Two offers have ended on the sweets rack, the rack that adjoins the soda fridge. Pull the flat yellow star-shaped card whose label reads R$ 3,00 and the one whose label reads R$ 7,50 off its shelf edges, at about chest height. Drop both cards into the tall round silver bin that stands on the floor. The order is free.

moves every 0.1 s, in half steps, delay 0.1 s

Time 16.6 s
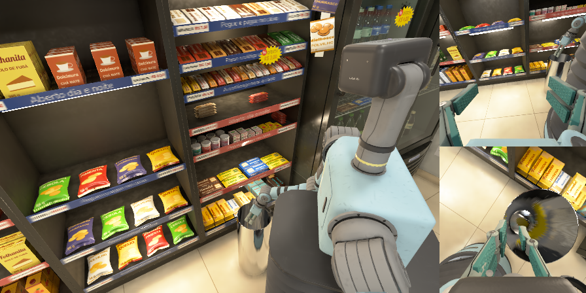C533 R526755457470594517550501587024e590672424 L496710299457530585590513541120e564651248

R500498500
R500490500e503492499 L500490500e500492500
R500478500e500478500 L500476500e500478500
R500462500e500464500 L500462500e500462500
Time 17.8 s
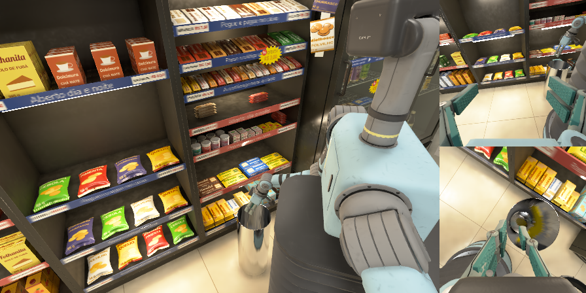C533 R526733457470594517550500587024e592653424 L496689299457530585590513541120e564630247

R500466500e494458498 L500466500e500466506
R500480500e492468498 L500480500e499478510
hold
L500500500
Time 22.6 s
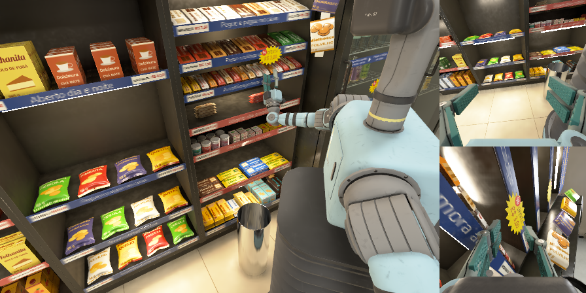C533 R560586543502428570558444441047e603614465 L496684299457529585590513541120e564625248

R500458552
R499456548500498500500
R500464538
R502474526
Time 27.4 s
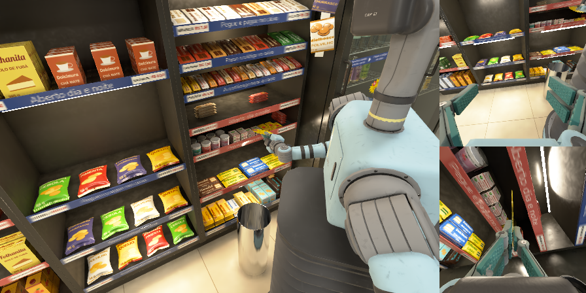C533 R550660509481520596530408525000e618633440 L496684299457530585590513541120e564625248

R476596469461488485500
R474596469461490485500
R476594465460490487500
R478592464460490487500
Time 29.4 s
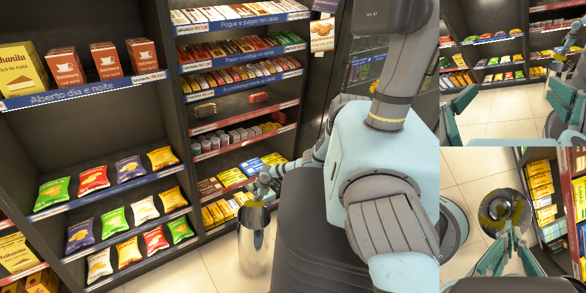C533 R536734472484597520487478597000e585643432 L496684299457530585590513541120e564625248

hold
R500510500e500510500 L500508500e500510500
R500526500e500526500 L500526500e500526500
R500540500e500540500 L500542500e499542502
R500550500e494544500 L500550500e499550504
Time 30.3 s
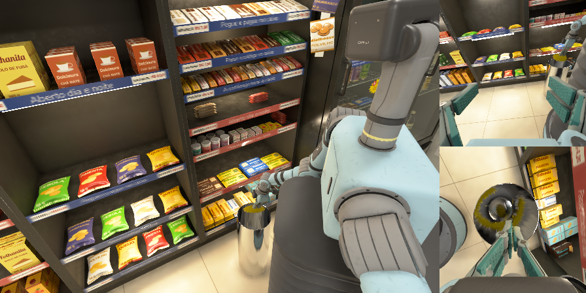C533 R536749472484597520487478597000e583657432 L496699299457529585590513541120e563640250

R500512500e515528500 Le502516488
hold
hold
L500502500
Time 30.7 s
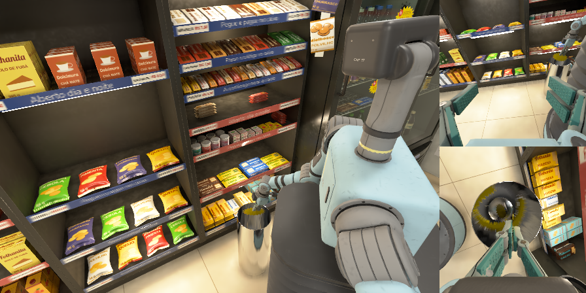C533 R536751472484597520487478597000e585661432 L496701299457530585590513541120e564642248

hold
R500502500500500500516
hold
hold
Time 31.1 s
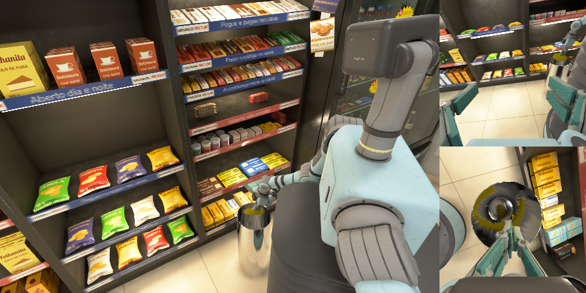C533 R536751472484597520487478597006e585661432 L496701299457530585590513541120e564642248

hold
hold
hold
hold
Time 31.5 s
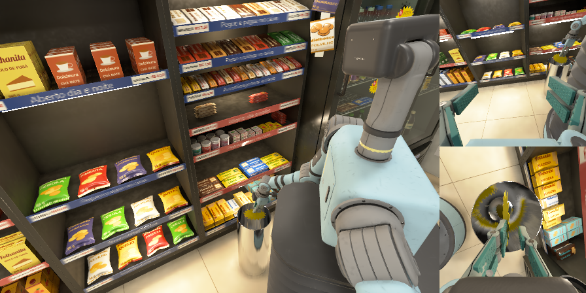C533 R536751472484597520487478597022e585661432 L496701299457530585590513541120e564642248

hold
hold
hold
hold
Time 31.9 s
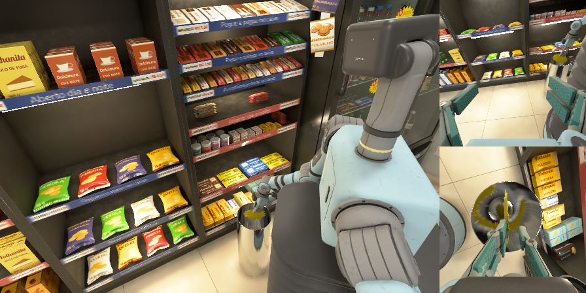C533 R536751472484597520487478597022e585661432 L496701299457530585590513541120e564642248

hold
hold
hold
hold
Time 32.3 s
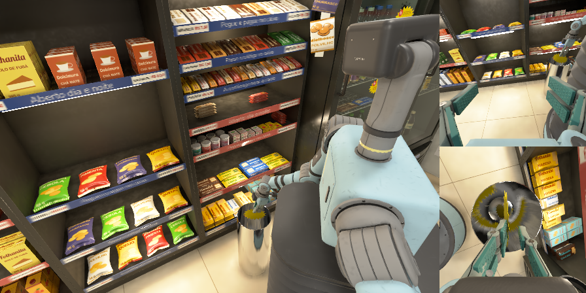C533 R536752472484597520487478597022e585661432 L496701299457530585590513541120e564642248

hold
hold
hold
hold
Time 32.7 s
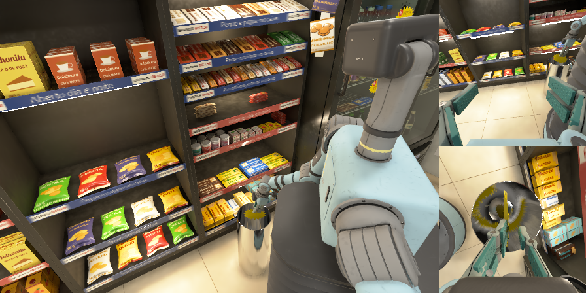C533 R536752472484597520487478597022e585661432 L496701299457530585590513541120e564642248

hold
hold
hold
hold
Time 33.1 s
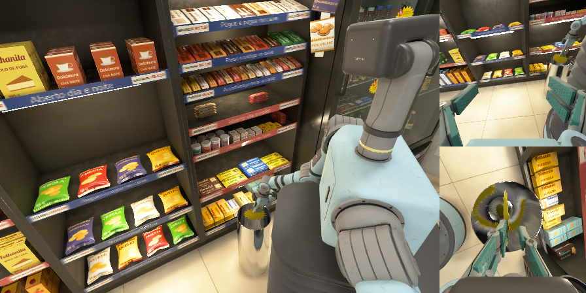C533 R536752472484597520487478597022e585661432 L496701299457530585590513541120e564642248

hold
hold
hold
hold
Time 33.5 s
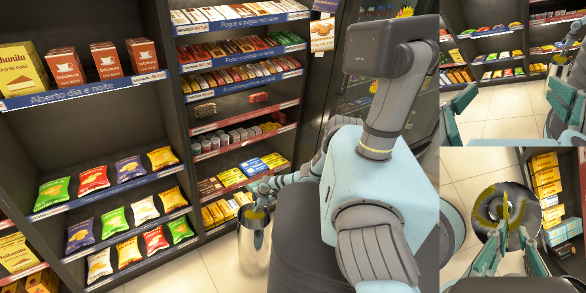C533 R536752472484597520487478597022e585661432 L496701299457530585590513541120e564642248

R500498500 L500502500
Re513512500 L500510500e500510500
R502498501e523524501 L500520500e501520498
Re527532502 L500528500e501528498
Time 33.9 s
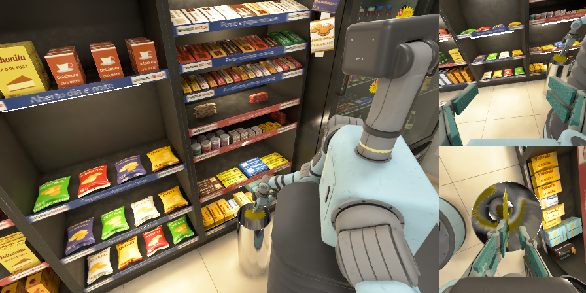C533 R536751472484597520487478597022e587663432 L496703299457530585590513541120e564645248

Re524532504 L500530500e501532498
Re522530505 L500532500e501532498
R500502500e515526505 L500526500e501526498
Re510518503 L500518500e501518498
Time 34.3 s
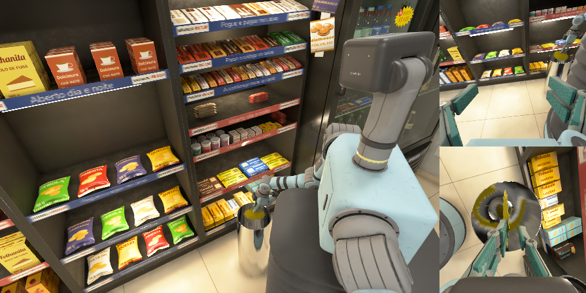C533 R536751472484597520487478597022e592669433 L496710299457529585590513541120e564651248

hold
hold
hold
hold
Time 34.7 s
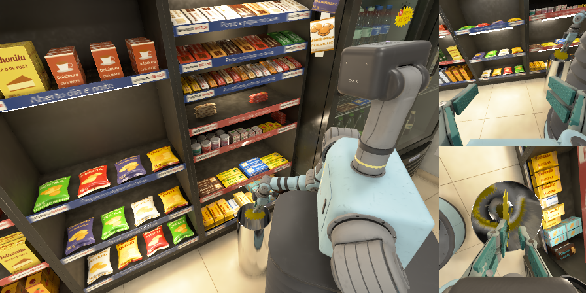C533 R536751472484597520487478597022e592670433 L496711299457530585590513541120e564652248

hold
hold
R499514497495500496505
R498528493487502494500
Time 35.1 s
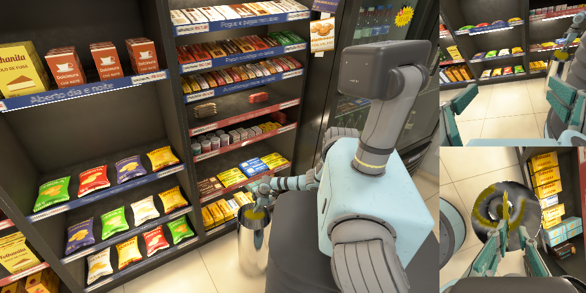C533 R536752472484597520487478597022e591670433 L496711299457530585590513541120e564652248

R498534487483504493500
R497534482482504490497
R495532475480504491500
R496526465479504493500
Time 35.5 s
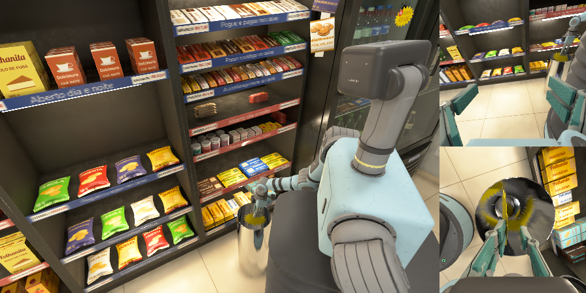C533 R535759469490599508488491599024e579668434 L496711299457530585590513541120e564652248

R501518444487502496500
R505512426
R507508431
R506506447
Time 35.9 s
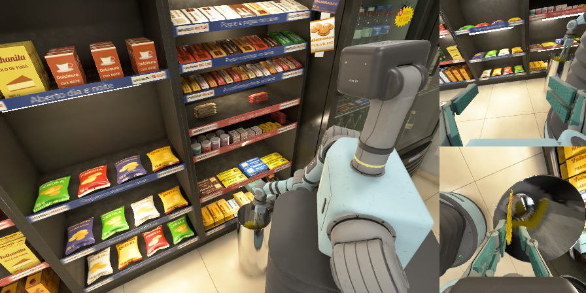C533 R536763456493600500490500599024e581671428 L496711299457530585590513541120e564652248

R503506470
R500506485
R501508496
R501514498
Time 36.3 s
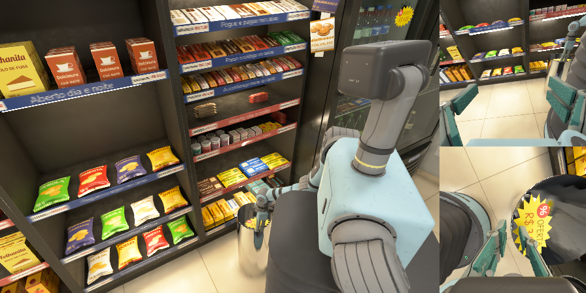C533 R536764451493600500490499599024e583672426 L496711299457530585590513541120e564652248

R500524500
R499532502
R500522500
R500502500
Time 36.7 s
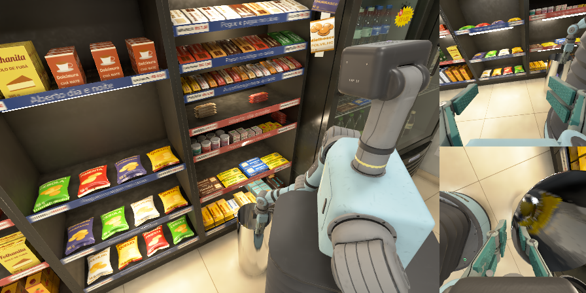C533 R536770451493600499490500599024e576671426 L496711299457530585590513541120e564652248

R499474502
R500450506
R499436523
R498438539
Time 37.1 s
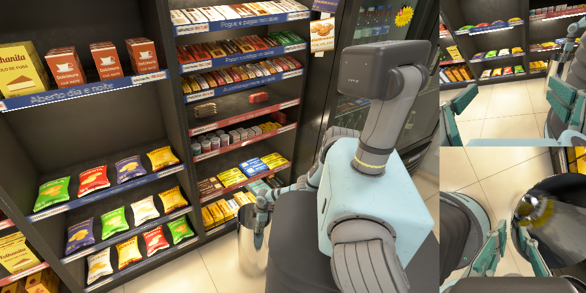C533 R536763452493600500490499599024e585672427 L496711299457529585590513541120e564652248

R497462530 L500500500
R498486514
hold
hold
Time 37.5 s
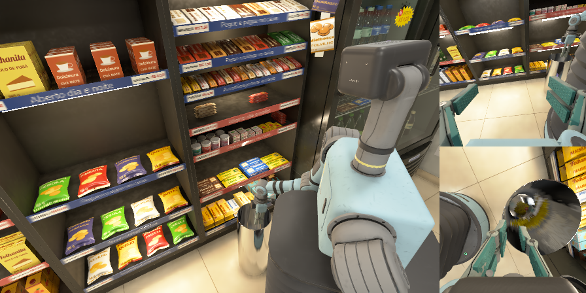C533 R536756457493600500490500599024e586671430 L496711299457530585590513541120e564652248

R504470495500500500526
R507440492500500500540
R510418489498500499540
R510408489498500499537
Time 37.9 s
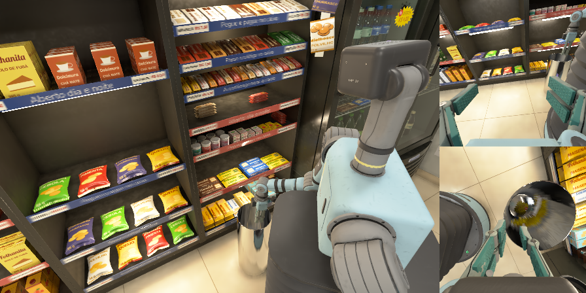C533 R537747456493600500490499599042e594671431 L496711299457529585590513541120e564652248

R510412489
R507422490
R506442494
R506466496
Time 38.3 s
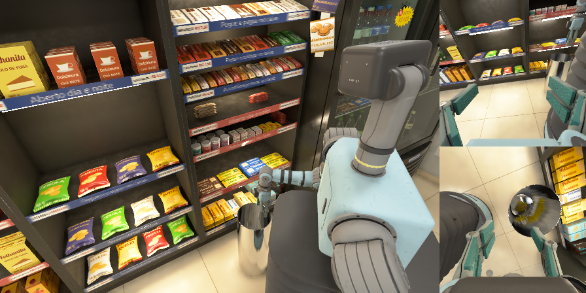C533 R538729453492600500490499599070e601668436 L496711299457529585590513541120e564652248

R501484498
R501494498
R500500500
hold
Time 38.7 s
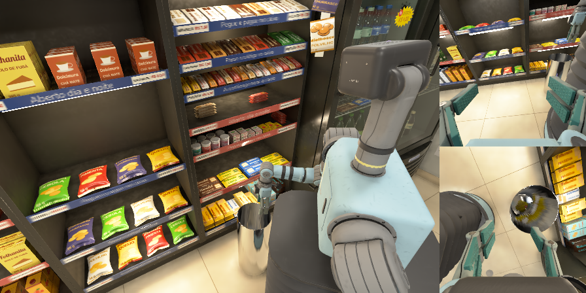C533 R539726453493600500490500599070e601667437 L496711299457529585590513541120e564652248

hold
hold
hold
hold
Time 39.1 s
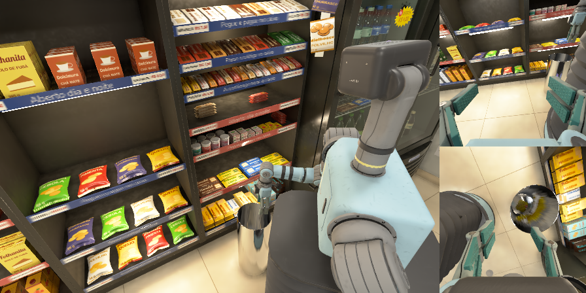C533 R539726453493600499490500599070e601667437 L496711299457530585590513541120e564652248

hold
hold
hold
hold
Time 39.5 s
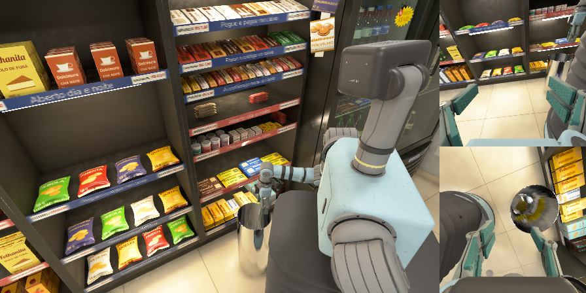C533 R539726453493600499490500599070e601667437 L496711299457530585590513541120e564652248

done
